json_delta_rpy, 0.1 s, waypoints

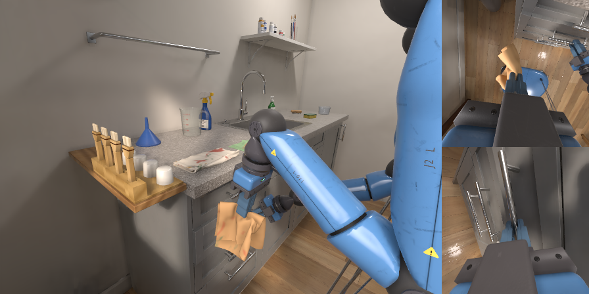R 481 -84 652, 72 29 -62, 65 1 76, 12. L 336 186 891, 21 0 -98, 2 -100 0, 3. Base. Camera 78 554 1199, 64 -70 -31, -73 -68 1

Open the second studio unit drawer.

{"right": {"position": {"x": -7.7, "y": -4.9, "z": -3.1}, "rotation": {"roll": -0.6, "pitch": 0.4, "yaw": -0.1}, "grip": 0.00}, "left": {"position": {"x": -0.8, "y": -0.5, "z": 0.7}, "rotation": {"roll": 0.0, "pitch": 0.3, "yaw": 0.0}, "grip": 0.00}, "base": {"forward": 0.4, "left": -0.6, "turn_left": 0.0}}
